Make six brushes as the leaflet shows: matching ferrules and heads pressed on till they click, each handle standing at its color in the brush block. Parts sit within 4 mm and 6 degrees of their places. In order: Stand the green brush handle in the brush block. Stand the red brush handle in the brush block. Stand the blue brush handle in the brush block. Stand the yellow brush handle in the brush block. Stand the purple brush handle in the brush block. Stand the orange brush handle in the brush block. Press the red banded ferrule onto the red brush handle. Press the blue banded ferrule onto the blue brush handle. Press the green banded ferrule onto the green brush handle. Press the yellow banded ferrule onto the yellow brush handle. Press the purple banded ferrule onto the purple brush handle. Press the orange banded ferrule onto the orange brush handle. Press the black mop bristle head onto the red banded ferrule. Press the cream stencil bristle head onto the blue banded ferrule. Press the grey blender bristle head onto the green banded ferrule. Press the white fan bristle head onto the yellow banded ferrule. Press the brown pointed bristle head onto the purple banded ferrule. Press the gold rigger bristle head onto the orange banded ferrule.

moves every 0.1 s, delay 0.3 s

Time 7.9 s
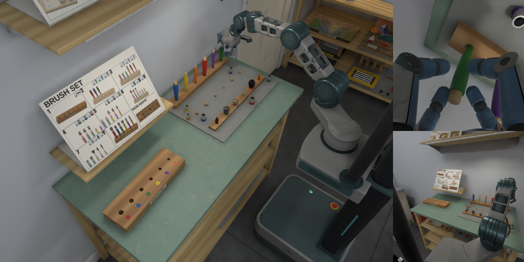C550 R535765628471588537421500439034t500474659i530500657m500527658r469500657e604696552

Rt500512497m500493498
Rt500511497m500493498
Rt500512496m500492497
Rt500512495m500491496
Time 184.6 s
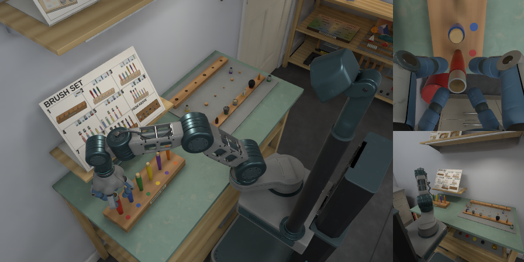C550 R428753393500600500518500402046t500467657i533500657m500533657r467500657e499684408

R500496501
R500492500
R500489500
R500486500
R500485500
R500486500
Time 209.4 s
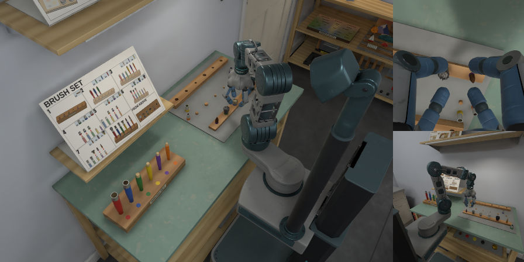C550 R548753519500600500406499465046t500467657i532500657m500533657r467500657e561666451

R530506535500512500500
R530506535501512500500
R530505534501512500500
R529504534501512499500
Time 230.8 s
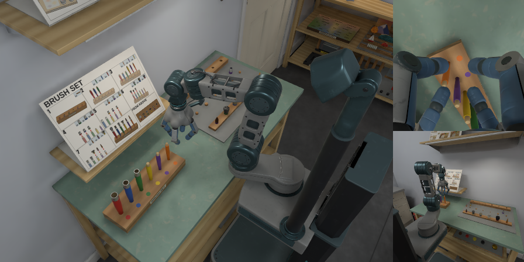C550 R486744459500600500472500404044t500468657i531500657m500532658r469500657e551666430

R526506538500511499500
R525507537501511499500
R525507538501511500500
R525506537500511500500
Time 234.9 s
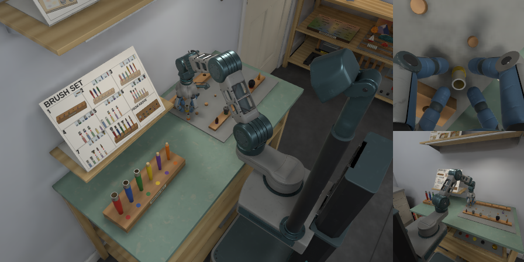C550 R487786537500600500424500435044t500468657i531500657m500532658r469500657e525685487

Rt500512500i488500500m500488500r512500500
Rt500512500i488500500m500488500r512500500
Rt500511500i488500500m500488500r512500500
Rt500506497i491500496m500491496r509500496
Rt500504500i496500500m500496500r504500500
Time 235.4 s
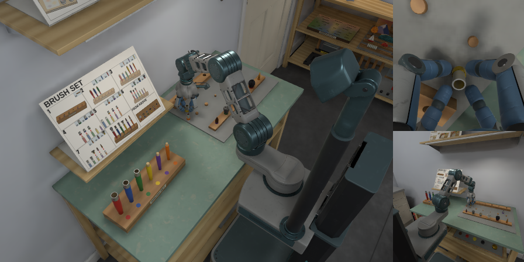C550 R487786537499600500424500435025t500478658i522500658m500523658r478500658e525685487

Rt500507497i490500495m500489495r510500495
Rt500515493i478500488m500477488r522500488
Rt500522486i467500477m500466477r533500477
Rt500519488i471500480m500470480r529500480
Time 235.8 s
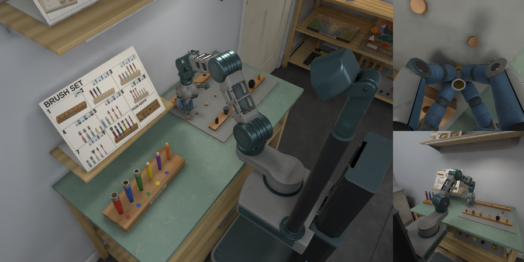C550 R487786537499600500424500435015t500483657i517500657m500518658r483500657e525685487

Rt500517490i473500483m500472482r527500483
Ri474500483m500473482
Ri473500482m500472481r527500482
hold
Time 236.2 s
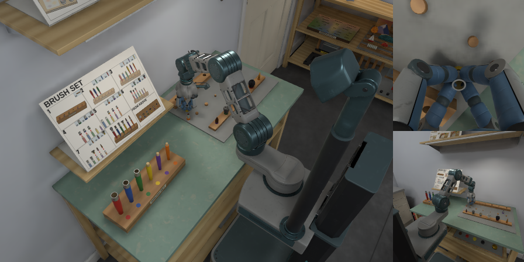C550 R487786537499600500424500435012t500485656i516500656m500516657r485500656e525685487

hold
R500496500
R501491500
R501483500
R501476499
R506471496
R513469491
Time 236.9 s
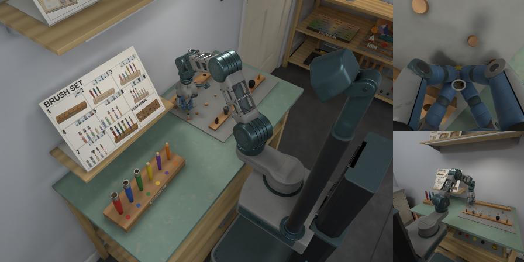C550 R488783537499600500424500435012t500485656i516500656m500516657r485500656e526683485

R522473485500499500500e515482477
R528478479
R530480475499498499500i472500482m500471481r528500482
R530480475499497499500
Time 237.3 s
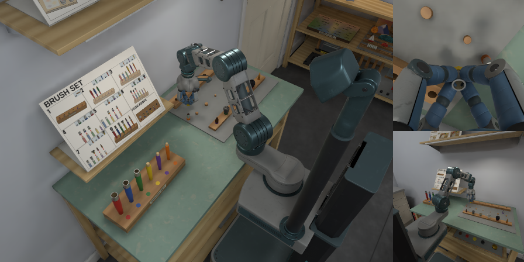C550 R491771534499600501424500435012t500485656i516500656m500516657r485500656e532677478

R524481472499495499500
R516482468500493499500
R507482463500490499500
R502482460499488499500
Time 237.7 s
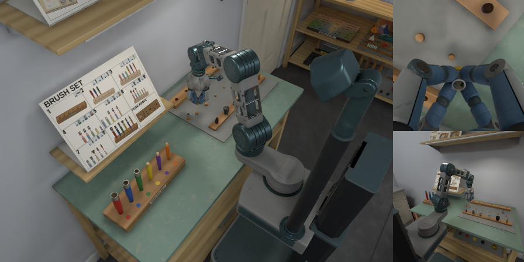C550 R504762524499600500427500432012t500485656i516500656m500516657r485500656e541669465

R500482458499488500500
R499482457499488500500
R499483457499488499500
R496484457499488499500
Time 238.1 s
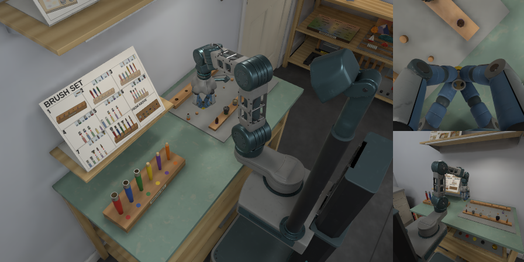C550 R507755508499600501438500422012t500485656i516500656m500516657r485500656e548666450

R490486457499488499500
R484489459500488500500
R480493460499488500500
R477495462499489500500
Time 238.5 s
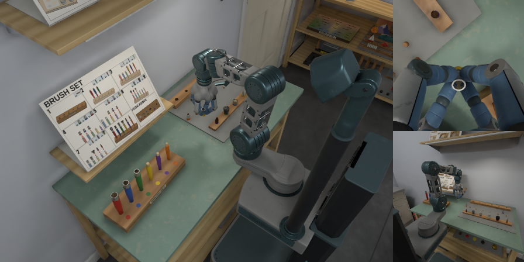C550 R506748490499600501452500412012t500485656i516500656m500516657r485500656e555667436

R476496463499489500500e495499490
R475496463500488500500
R475496463500488500500
R475496464499489500500
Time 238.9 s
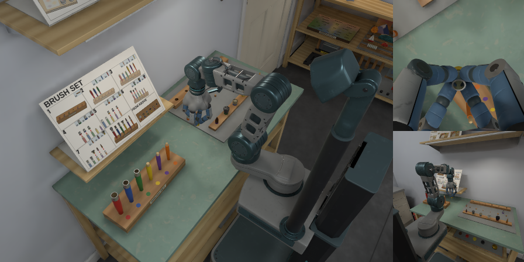C550 R498745473499600501468500405012t500485656i516500656m500516657r485500656e556667431

R474497464499489500500
R474497462500489500500
R474497462500489500500
R474496463499489501500
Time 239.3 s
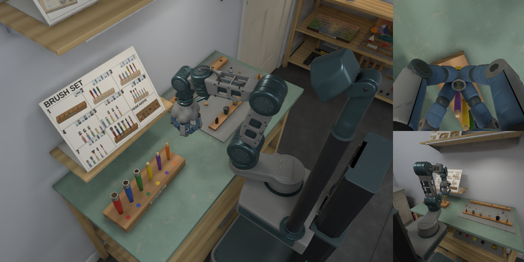C550 R487743457500600500484500401012t500485656i515500656m500516657r485500656e552666429

R471496468499489501500
R467497474500489500500
R463497480500490500500
R461497484500491501500
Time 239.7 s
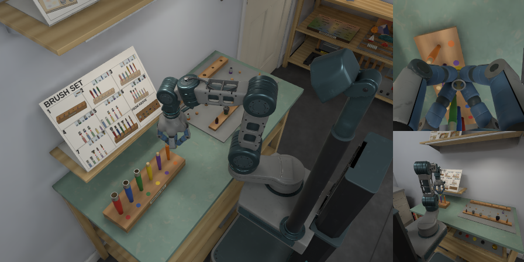C550 R476741441500600500501500400012t500485656i515500656m500516657r485500656e544666427

R465501489499493501500
R472507493499495501500
R482514496500497501500
R491518498
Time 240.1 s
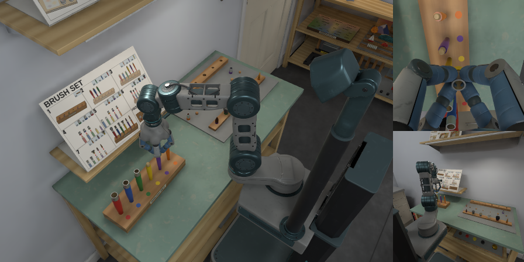C550 R460740432500600501515501401012t500485656i515500656m500516657r485500656e530667427

R497515499
R498509500m500471480
hold
hold
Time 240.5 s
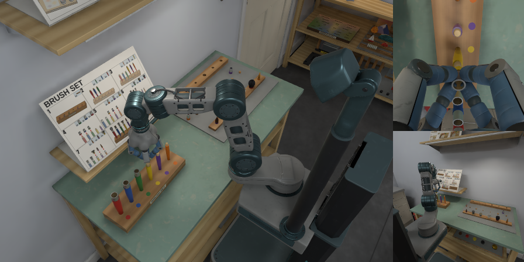C550 R453746431500600500519500402012t500485656i515500656m500516657r485500656e524669426

hold
hold
hold
hold
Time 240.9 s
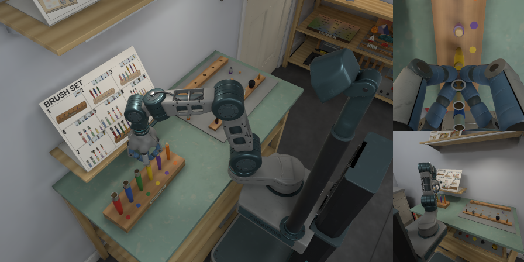C550 R453748431500600500519500402012t500485656i515500656m500516657r485500656e524669426

hold
R500503500
R500505499
R501504499
R501502499
R500502500
R500503500
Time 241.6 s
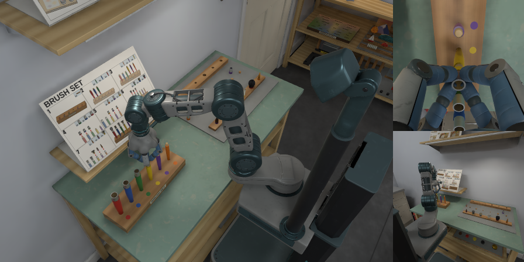C550 R453749430500600500519500402012t500485656i515500656m500516657r485500656e524669426

R500503500
R500502500
R500503500
R500503500
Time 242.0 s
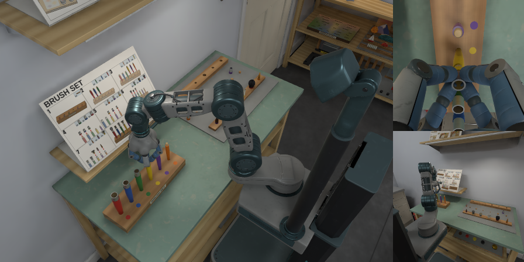C550 R453750430500600500519500402012t500485656i515500656m500516657r485500656e523669426

R500503500
R500502500e499501496
Rt500516491i473500482m500470479
hold
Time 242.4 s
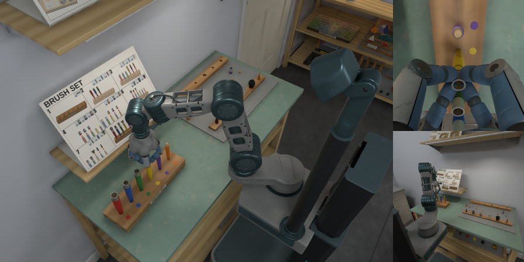C550 R453752430500600500519500402012t500485656i515500656m500516657r485500656e523669426

hold
hold
hold
R500502500
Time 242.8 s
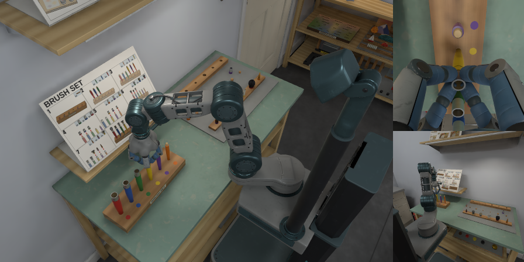C550 R453752430500600500519500402012t500485656i515500656m500516657r485500656e523669425

R501504500
R501504500
R500504500
R500505500
R500505500i472500482r529500481
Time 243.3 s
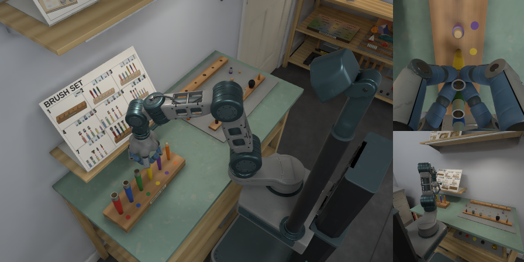C550 R453753430500600500519500402012t500485656i515500656m500516657r485500656e523669425

R500506500
R500507501t500517490m500469478r529500480
R500507501
hold
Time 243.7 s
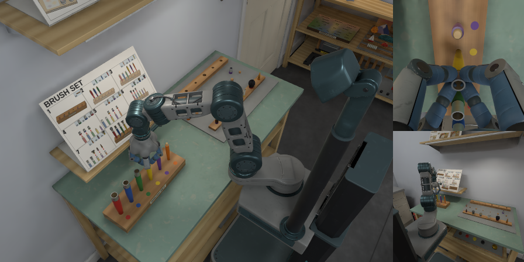C550 R453754430499600500519500402012t500485656i515500656m500515656r485500656e523669425

R500508500t500518489i471500480m500468477r530500479
Rt500519489i470500479m500468476r531500478
Rt500521488i468500478m500468478r532500478
Rt500521487m500468477r532500477
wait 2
R500505501
R500503501
R500501501
R500499500
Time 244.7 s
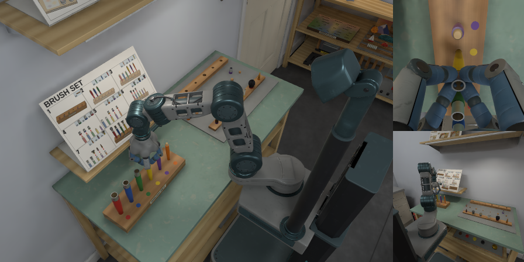C550 R453754430499600500519500402011t500485656i515500656m500515656r485500656e523670426

R500497500
R500496500
hold
hold
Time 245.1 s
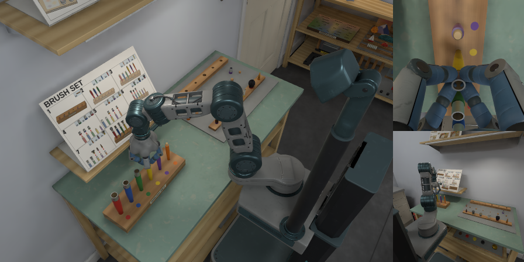C550 R453753430500600500519500402011t500485656i515500656m500515656r485500656e523670426

hold
R500502500
R500503500
R500503500
hold
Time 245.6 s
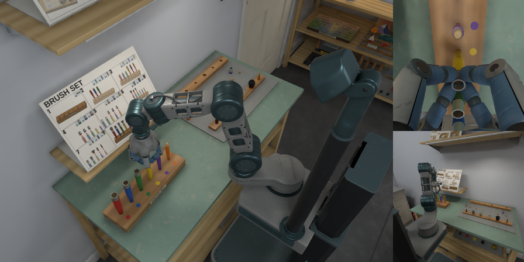C550 R453753430500600500519500402011t500485656i515500656m500515656r485500656e523669426

hold
Rt500516491i475500484m500475484r525500484
Rt500506497i491500495m500491495r509500495
Rt500499500i501500500m500501500r499500500
Rt500497500i503500500m500503500r497500500
Rt500495500i505500500m500504500r495500500
Rt500487500i513500500m500513500r487500500
Rt500488501i513500500r487500500
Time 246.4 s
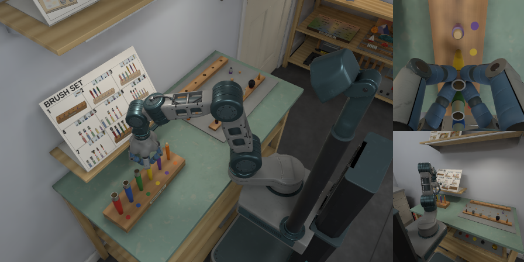C550 R453753430500600500519500402016t500483656i518500657m500518657r482500657e523670426

Ri509500501m500509501r491500501
Rt500497501
hold
hold
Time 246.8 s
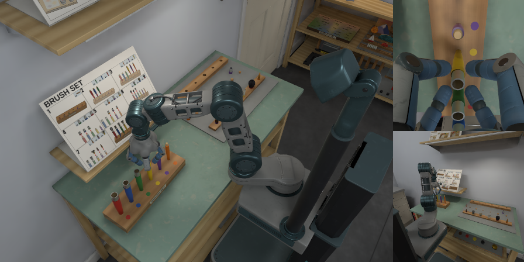C550 R453753430500600500519500402040t500470657i530500657m500529657r470500657e523670426

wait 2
R500498501
R500496501
R501492500
R501488499
R500485500
R500484500
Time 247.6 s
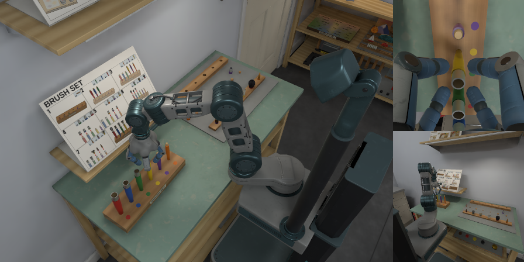C550 R453752430500600500519500402042t500469657i531500657m500530658r469500657e523669426

R500487500
R500489500
R500493500
R500496500
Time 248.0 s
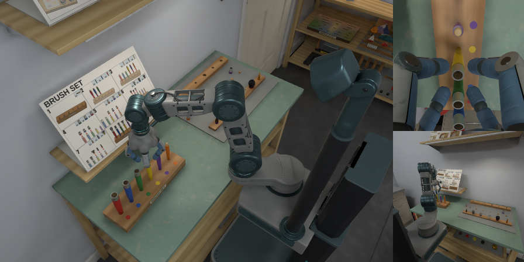C550 R453746430499600500519500402042t500469657i531500657m500530658r469500657e525669426

hold
hold
hold
R503499503500501500500
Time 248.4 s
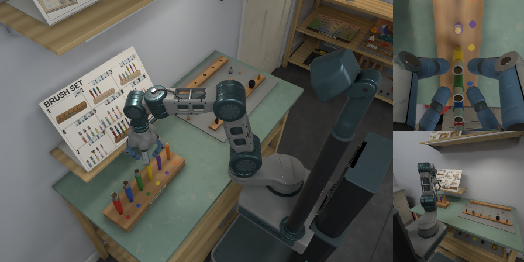C550 R453743430500600500519500402042t500469657i531500657m500530658r469500657e525669426

R507499505500502500500
R514499510500504500500
R520499514500506501500
R528497520500508501500
R535497524500510501500
